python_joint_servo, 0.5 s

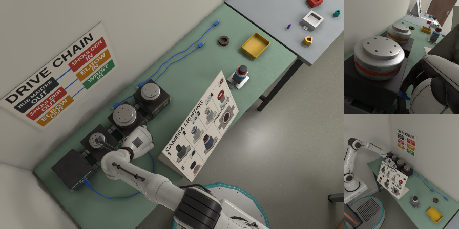R joints -5 31 104 -72 66 131, 659 -112 32, 29 -10 -95, -21 -98 4, 2, tips 22 49 154, 26 81 157, 9 64 89, -14 61 80, -31 59 72. Torso joints 509. Base. Camera 325 50 1245, 20 -27 -94, -82 -57 -1
arm.servo_j([-0.088, 0.545, 1.809, -1.257, 1.157, 2.282])
arm.gripper.move(0.002)
arm.move_thumb(0.022, 0.049, 0.154)
arm.move_index(0.026, 0.081, 0.157)
arm.move_middle(0.009, 0.064, 0.089)
arm.move_ring(-0.014, 0.061, 0.080)
arm.move_little(-0.031, 0.059, 0.072)
torso.move(0.509)
base.move(0.000, 0.000, 0.000)

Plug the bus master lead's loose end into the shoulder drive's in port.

arm.servo_j([-0.090, 0.530, 1.831, -1.259, 1.151, 2.287])
arm.gripper.move(0.000)
arm.move_thumb(0.025, 0.057, 0.151)
arm.move_index(0.028, 0.073, 0.153)
arm.move_ring(-0.014, 0.062, 0.079)
arm.move_little(-0.030, 0.059, 0.072)
